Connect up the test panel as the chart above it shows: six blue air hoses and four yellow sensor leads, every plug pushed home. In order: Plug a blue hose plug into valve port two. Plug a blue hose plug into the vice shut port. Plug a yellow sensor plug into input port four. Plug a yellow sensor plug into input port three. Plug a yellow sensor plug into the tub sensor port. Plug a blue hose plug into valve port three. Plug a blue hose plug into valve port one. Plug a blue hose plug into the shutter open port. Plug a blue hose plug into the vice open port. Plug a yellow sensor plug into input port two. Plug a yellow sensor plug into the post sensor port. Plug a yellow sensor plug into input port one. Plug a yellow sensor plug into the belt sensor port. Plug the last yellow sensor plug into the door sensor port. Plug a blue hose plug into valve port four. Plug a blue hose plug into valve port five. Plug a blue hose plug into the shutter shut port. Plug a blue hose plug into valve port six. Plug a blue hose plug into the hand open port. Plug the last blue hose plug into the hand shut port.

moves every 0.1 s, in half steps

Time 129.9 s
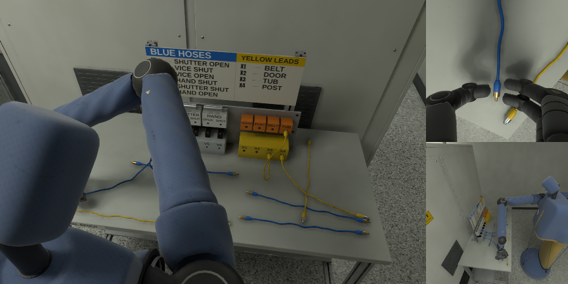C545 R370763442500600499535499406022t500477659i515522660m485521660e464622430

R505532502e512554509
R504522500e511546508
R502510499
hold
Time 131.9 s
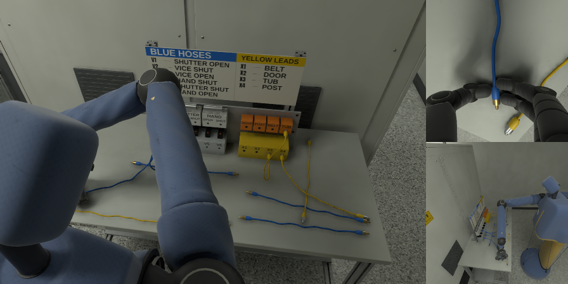C545 R370767442500600500535500406010t500480658i515507660m485517660e466630431

Rt500519490i500487492m500486493
Rt500520489i500485491m500484492
hold
Ri500485491
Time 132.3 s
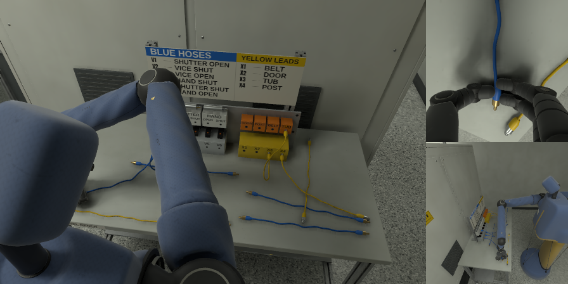C545 R370767442500600500535500406003t500485656i515507659m485515659e465630431

Ri500484491
Rt500515492i500485492m500486493
Ri500485491m500485493
Rt500516491i500484490m500484492
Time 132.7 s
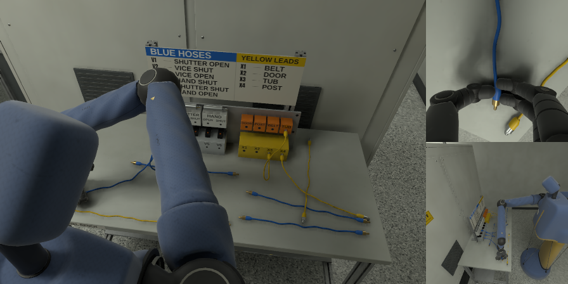C545 R370767442500600500535500406003t500485656i515507660m485515660e466630431

hold
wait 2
R500496496
R501480497
R505458502500504500500i500484490m500485492
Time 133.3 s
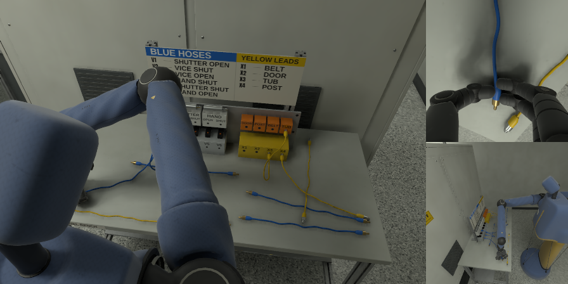C545 R370764442500600500534500406003t500485656i515507660m485515660e466629431

R526434515500514500500t500512494i500487493m500488494
R552420529500524500500
R573406542500532500500i500486492
R583404548500536500500t500515492i500485490m500486492
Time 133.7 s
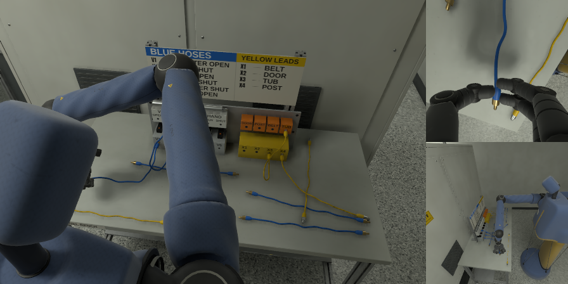C545 R382747449500600500516500401004t500485657i515508661m485515660e478620433

R590408553500538500500t500516490i500483489m500484491e591446501
R593416554497540499500t500517490i500482489m500483491
R598432556495546498500
R604450557494554501500
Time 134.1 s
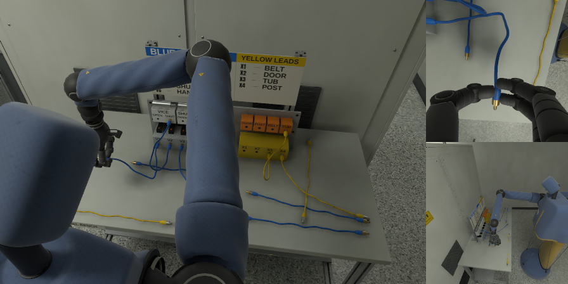C545 R402731461499600499484499401003t500485657i515507661m485514660e499610432

R607468558492564502500e595488494
R606478556488572504500e590486490
R602482554489576506500e599506490
R602484554490578507500e612530489
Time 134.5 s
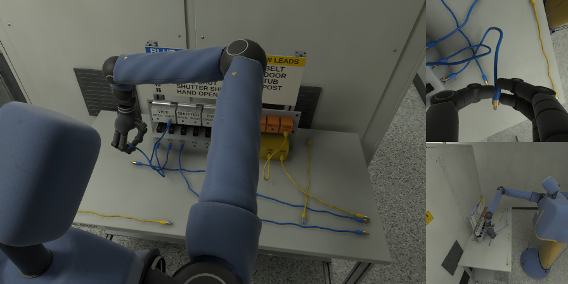C545 R425727473493600494436490424003t500485657i515507661m485514660e521609430

R602484554493580508500e617538485
R604486553494582510500e617538477
R603488551497580511500
R603490551499578510500
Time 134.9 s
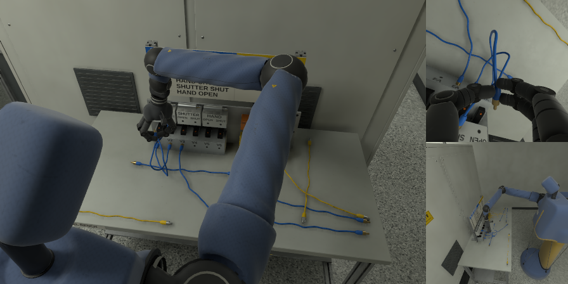C545 R447724485482598497405482473003t500485657i515507661m485514660e547616425

R598494551500570509500
R596504551500560509500
R569518544501540506500
R543530538502520504500e521526493
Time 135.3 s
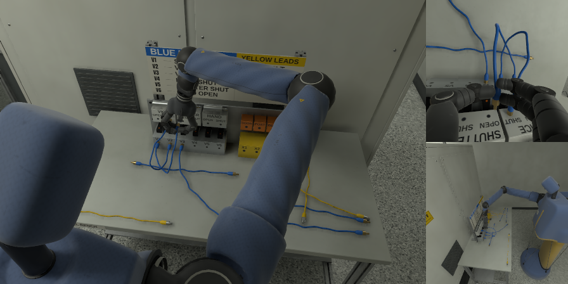C545 R465727495476597505403476510003t500485657i515507661m485514660e564624419

R518530533
R505522527t500516491i500484489m500485491
R499512514i500484490m500485492
Rt500512494i500487492m500488494
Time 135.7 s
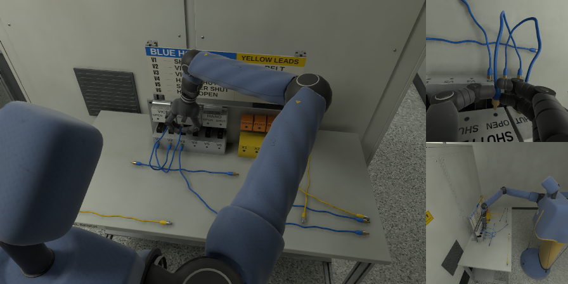C545 R467731500476597506404476511003t500485657i515507661m485515660e563626419

R499496498
hold
Rt500514493i500486491m500487493
Rt500513493
hold
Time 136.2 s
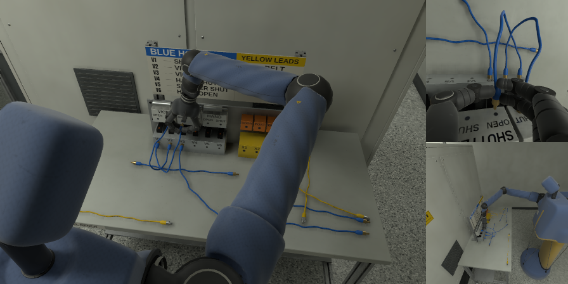C545 R467731500476597506404476511003t500485657i515507662m485515661e563626419

hold
hold
hold
hold
hold
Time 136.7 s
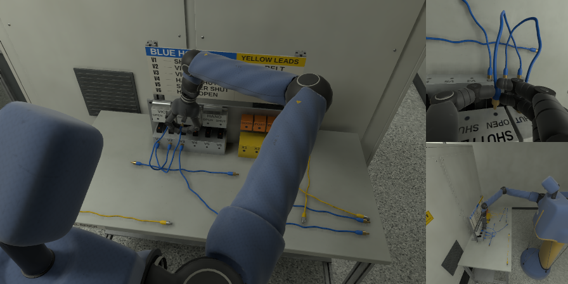C545 R467731500476597506404476511003t500485657i515507662m485515661e563626419

hold
hold
Rt500514493
hold
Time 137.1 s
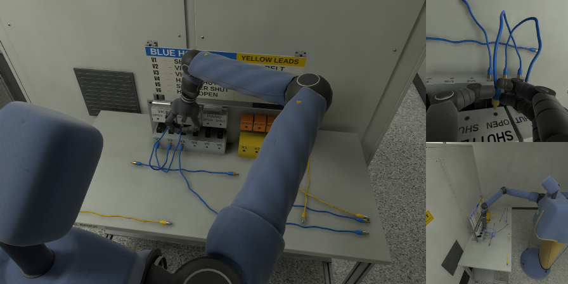C545 R467731500476597506404476511003t500485657i515507662m485515661e563626419

hold
Rt500513493
Rt500514492i500485490m500486492
Rt500513493i500486491m500487493
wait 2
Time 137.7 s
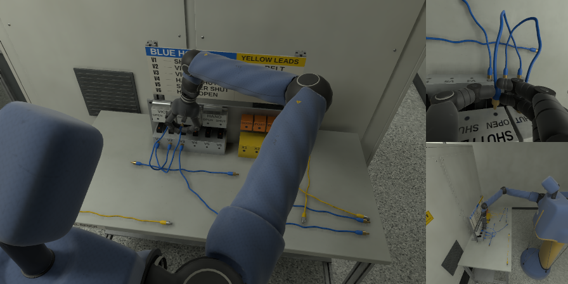C545 R467731500476597506404476511003t500485657i515507662m485515661e563626419

R497496506499498498500
R496494514499496498500
R496494514
R499496510
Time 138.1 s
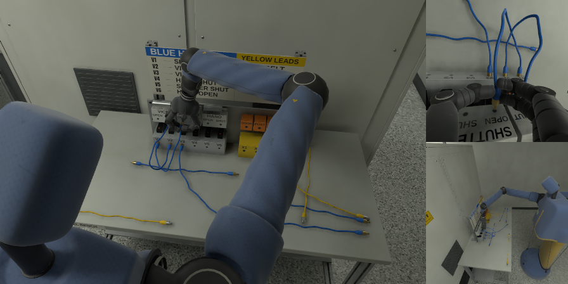C545 R467731503477597505403476510003t500485657i515507662m485515661e561626420

R499496507
R499496507
R499498507
R499498507
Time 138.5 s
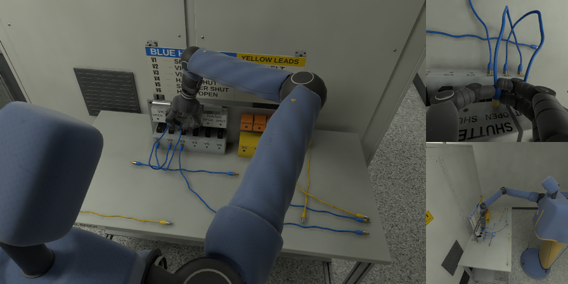C545 R467731505477597505403476509003t500485657i515507662m485515661e560626421

Rt500514492i500485490m500486492
Rt500516490i500483489m500484491
Rt500518489i500482488m500483490
hold
R497496504
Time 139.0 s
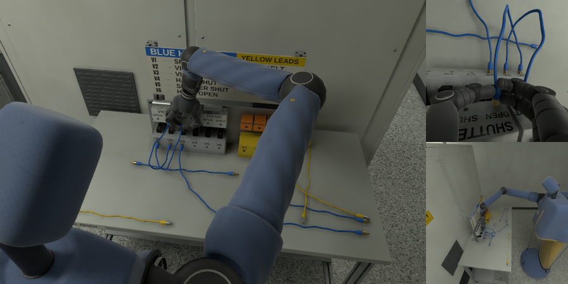C545 R467731505477597505403476509003t500485657i515507662m485514661e560626421

R498496508
R499496514
R500498516
R501496518
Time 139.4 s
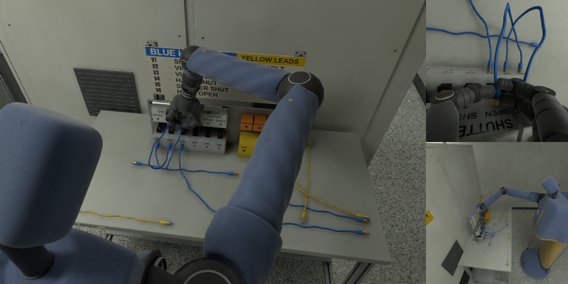C545 R467731507477597505403476509003t500486657i515507661m485514661e558626422

R502496520
R501498518
hold
hold
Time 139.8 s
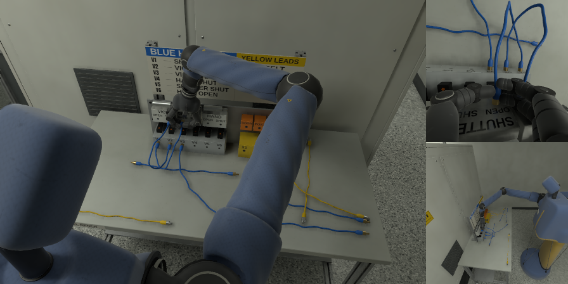C545 R468731507477597505403476509003t500485657i515507661m485514661e558626422

hold
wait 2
R500496509
R498496501
R498496496
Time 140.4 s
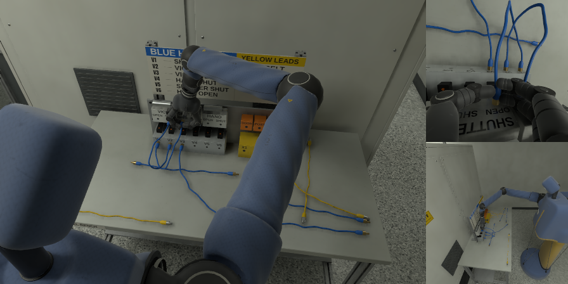C545 R468731507477597506403476509003t500485657i515507661m485514661e558627422

R496496493
hold
hold
hold
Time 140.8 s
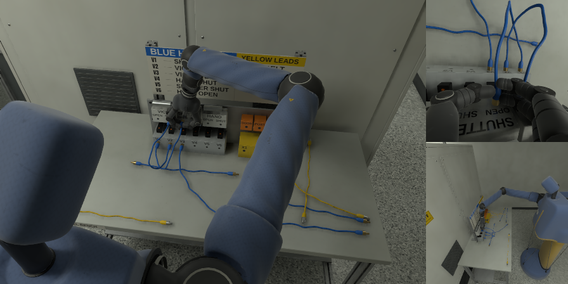C545 R468731507477597505403476509003t500486657i515507661m485514661e559626422

R497496495t500512493i500490492m500489493
Rt500501498i500504496m500499497
Rt500492501i500513498m500506499
Rt500491502i500513499m500507500
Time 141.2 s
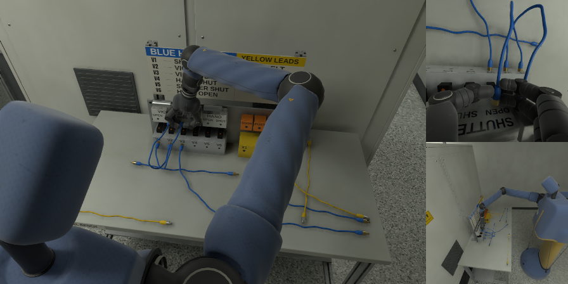C545 R468731507477597505403476509012t500482657i515515660m485517659e559626422

Rt500491502i500511499m500507500
Rt500496501i500505500
Rt500499500i500501500m500501500
Rt500501500
R497498499
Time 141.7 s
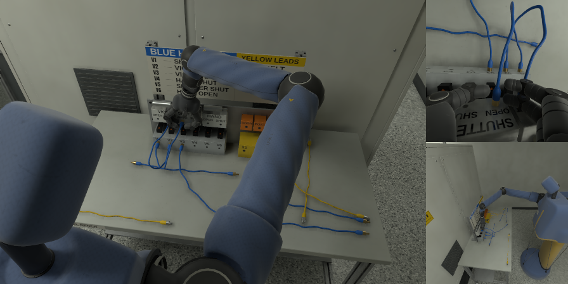C545 R468731507477597505403476509023t500476659i515522660m485522660e559626422

hold
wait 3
R498496496
R498486496
R499474494
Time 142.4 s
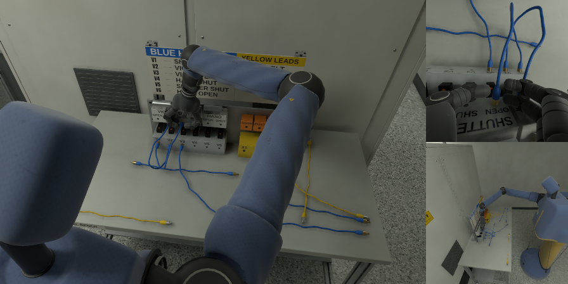C545 R468729507477597505403476509023t500477659i515522660m485522660e559626421

R503462485500496500500e506478494
R509462470500490500500
R521472450499470498500
R533490430498448496500
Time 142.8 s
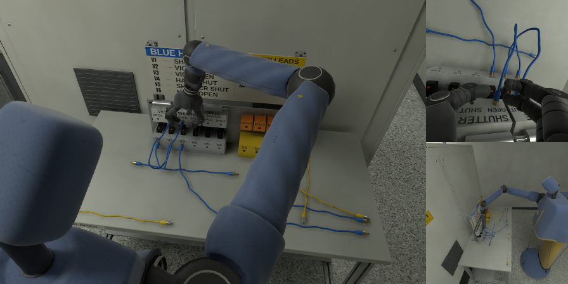C545 R471723499477597502403477495023t500477659i515522660m485522660e563620419

R537502425500426496500
R537508425499412494500e506464490
R533514427501406493500e493458495
R530516429501402493500e487460498
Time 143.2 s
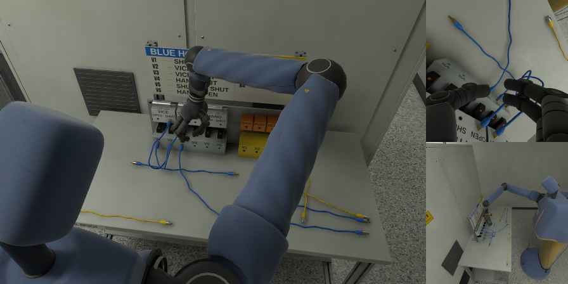C545 R479726483484598490425481437023t500477659i515522660m485522660e567613415

R533520430502402495500e487464498
R532520433502404495500e489464497
R534520432504404495500e493468495
R531522431504404495500e495464491
